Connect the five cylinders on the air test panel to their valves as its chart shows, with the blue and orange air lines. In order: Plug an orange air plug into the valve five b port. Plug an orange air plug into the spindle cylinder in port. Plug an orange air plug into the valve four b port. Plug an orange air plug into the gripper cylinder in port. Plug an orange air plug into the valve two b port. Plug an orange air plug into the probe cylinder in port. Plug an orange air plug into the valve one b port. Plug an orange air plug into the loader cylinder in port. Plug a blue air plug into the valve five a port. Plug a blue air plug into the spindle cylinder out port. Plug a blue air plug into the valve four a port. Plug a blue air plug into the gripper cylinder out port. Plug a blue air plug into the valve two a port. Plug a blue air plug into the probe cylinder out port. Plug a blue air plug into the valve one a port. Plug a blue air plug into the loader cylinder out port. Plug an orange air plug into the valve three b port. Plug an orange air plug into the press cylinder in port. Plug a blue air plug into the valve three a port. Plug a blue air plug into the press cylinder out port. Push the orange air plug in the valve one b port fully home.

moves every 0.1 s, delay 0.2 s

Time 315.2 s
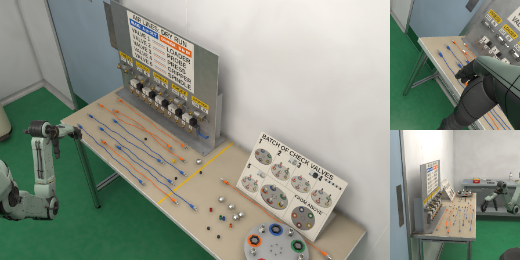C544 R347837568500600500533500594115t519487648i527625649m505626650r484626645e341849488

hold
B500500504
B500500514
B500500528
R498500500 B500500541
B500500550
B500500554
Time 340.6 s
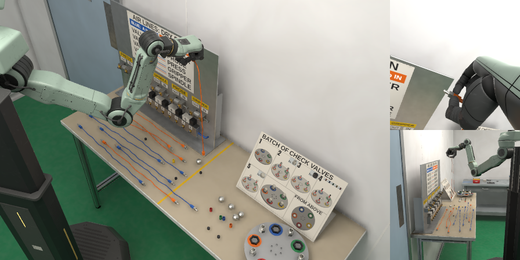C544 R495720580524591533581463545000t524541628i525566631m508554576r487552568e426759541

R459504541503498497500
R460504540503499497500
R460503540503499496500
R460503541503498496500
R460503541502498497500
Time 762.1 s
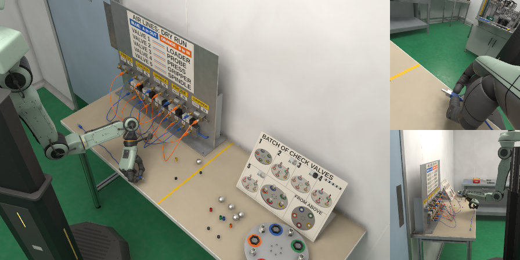C544 R435862540531594486458500409000t522542628i524568631m508553578r487550569e350807539

R501483511500489501500
R501480513500486500500
R501477515499484500500t501510495i502490495m500501499r500501499
R502475517499483501500
R502473518500482501500t501512494i502489494
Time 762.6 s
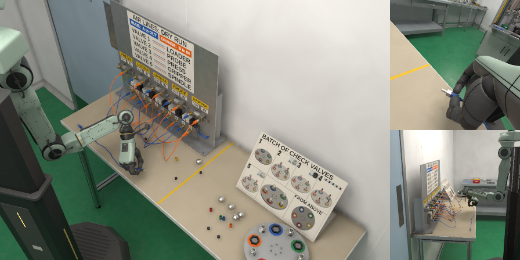C544 R436852546533594493480499402000t522542629i524568631m508554577r486551568e346807538

R502471519500482501500t502514493i503487492
R502469520500483500500i503486492
R503468520500483500500t502515493r500499500
R503469520500482501500t502515492i500485491m500499501r500499501
R503469521500482501500
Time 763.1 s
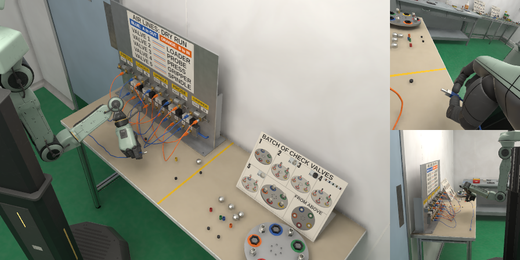C544 R437835557532595503513499401000t523542629i528567631m508554576r486552568e344807537

R503469521499482500500t502516491i499484490
R503469521499482500500t503517491
R503470522500483500500
R502471526500483500500i500485490r500500499
R502474530499482501500t504515492i501485491m500501499
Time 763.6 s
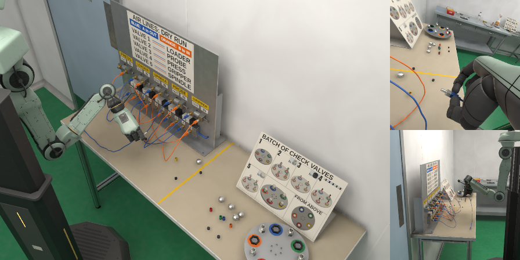C544 R438818570528595512546498411000t522543629i527567631m508553577r486551569e347807540

R501480536499483501500t504516491i501485490
R499487544500486500500i502485491r500501499
R497495548500489500500t503513493i503488493m500500499
R496503549499492501500t502511494i502490494
R496508549499495501500t502513493i502488493
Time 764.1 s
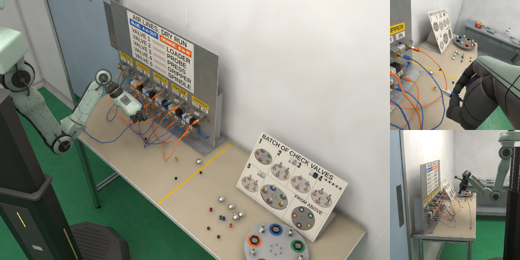C544 R438809592523596517569497428000t523542629i525567631m508554576r486552567e353805549

R496509550t502514492i501486491
R495510550500499500500t503516491i503485490
R495511549500499500500t503518490i502483489
R496516546500498501500t503519489i501482488
R498523543t504519489
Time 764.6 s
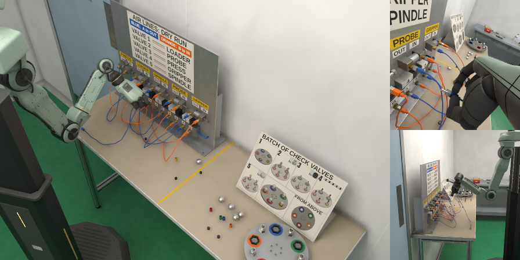C544 R435814619521596516573495432000t523542629i525567631m508554575r486552567e358802563

R500532535500499500500
R503541523499499500500
R504547514
R505549509500499501500
R505545509t502520489i504481488
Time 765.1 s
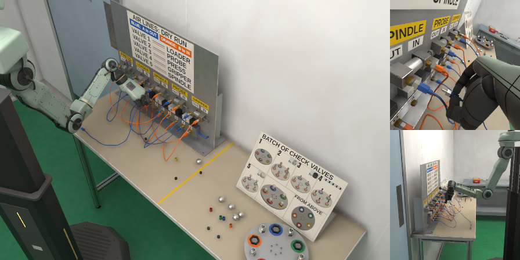C544 R436833636520597514574494433000t523542629i525567631m508554575r486552567e359799571

R505538511500499500500
R505529512
R506521509500501500500
R505512505
hold
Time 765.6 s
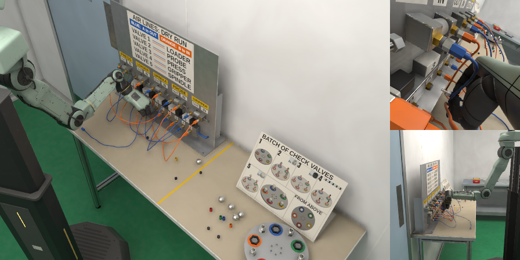C544 R438852642519597513575494434000t522543629i524567632m508554575r486552567e361796576

Rt502518490i504482489
Rt502514493i503486492
Rt501510495i502490494m500500499r500500499
hold
Rm499500500
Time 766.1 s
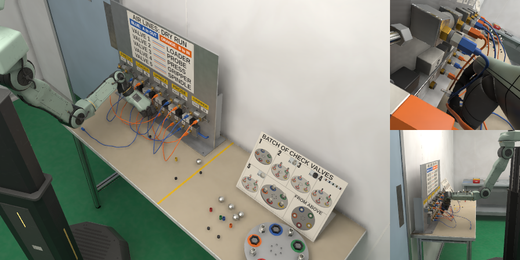C544 R439853642519597513575494434000t523543629i526567632m508554575r486552567e362796576

R501501501500501500500m500500501r500500501
R502501503501502500500
R503501504501503500500
R504501504500504500500
R504501504500503500500
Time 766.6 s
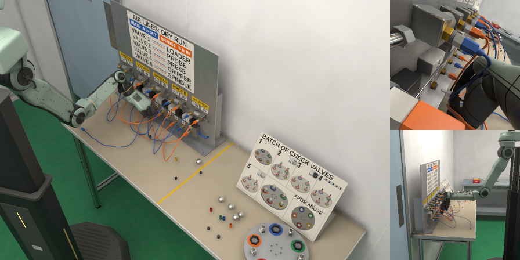C544 R440853643520597514573495432000t522542629i524567632m508554575r486552567e362795577

R503500504
R503499504501500500500
R503499504502500498500t502512494i503488493
R503499503502500498500t502515492i503485491
R502500502t502517491i503483490
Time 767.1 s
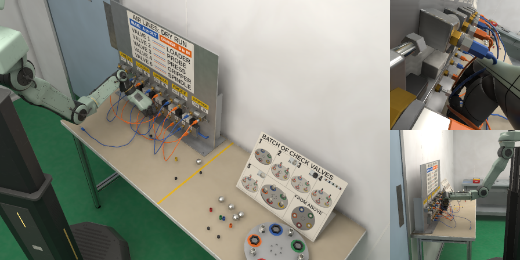C544 R441854646522596516571495430000t522542629i525567632m508554575r486552567e364793580

R502499502500500500500t503518490i502482488
R501499502t503520489i502480487
hold
hold
hold
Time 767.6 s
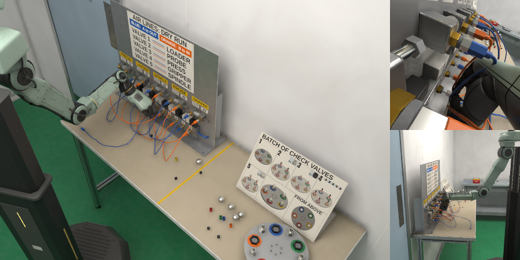C544 R442854646523596517571495430000t521543629i525567632m508554575r486552567e363794579

R502499502500500499500
R503498504502500498500
R504497505503501497500
R504497506
R505497506501500499500
